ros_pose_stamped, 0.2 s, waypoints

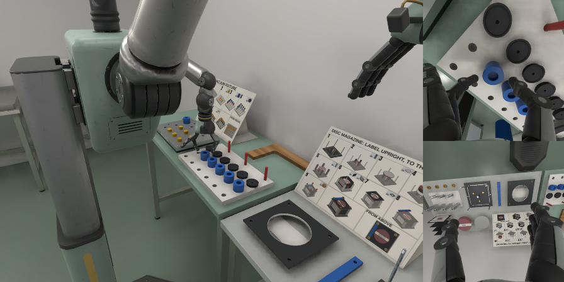R 402 -538 499, 0 0 -100, 0 100 0, 126, tips 0 -75 145, 23 74 147, 0 74 147, -23 74 147. L 435 199 54, 0 0 -100, 71 -71 0, 55, tips 0 37 145, 23 -100 131, 0 -36 146, -23 -103 129. Base. Camera -68 -729 622, 45 77 -45, 87 -50 1
right_pose: {position: {x: 0.4022, y: -0.5384, z: 0.4987}, orientation: {x: 0.000, y: -1.000, z: -0.001, w: 0.001}}
right_gripper: {position: 0.1261}
right_thumb: {thumb_x: 0.0000, thumb_y: -0.0753, thumb_z: 0.1451}
right_index: {index_x: 0.0230, index_y: 0.0736, index_z: 0.1467}
right_middle: {middle_x: 0.0000, middle_y: 0.0736, middle_z: 0.1467}
right_ring: {ring_x: -0.0230, ring_y: 0.0736, ring_z: 0.1467}
left_pose: {position: {x: 0.4354, y: 0.1993, z: 0.0544}, orientation: {x: -0.923, y: -0.384, z: 0.000, w: 0.001}}
left_gripper: {position: 0.0548}
left_thumb: {thumb_x: 0.0000, thumb_y: 0.0369, thumb_z: 0.1450}
left_index: {index_x: 0.0230, index_y: -0.1003, index_z: 0.1312}
left_middle: {middle_x: 0.0000, middle_y: -0.0356, middle_z: 0.1465}
left_ring: {ring_x: -0.0230, ring_y: -0.1029, ring_z: 0.1288}
base: {forward: 0.0000, left: 0.0000, turn_left: 0.000}

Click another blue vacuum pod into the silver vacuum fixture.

right_pose: {position: {x: 0.4022, y: -0.5385, z: 0.4986}, orientation: {x: 0.000, y: -1.000, z: 0.000, w: 0.001}}
left_pose: {position: {x: 0.4351, y: 0.2005, z: 0.0428}, orientation: {x: -0.923, y: -0.384, z: 0.001, w: 0.000}}
left_gripper: {position: 0.0556}
left_thumb: {thumb_x: 0.0000, thumb_y: 0.0374, thumb_z: 0.1451}
left_index: {index_x: 0.0230, index_y: -0.1034, index_z: 0.1282}
left_middle: {middle_x: 0.0000, middle_y: -0.0365, middle_z: 0.1467}
left_ring: {ring_x: -0.0230, ring_y: -0.1028, ring_z: 0.1289}
base: {forward: 0.0000, left: 0.0002, turn_left: 0.000}
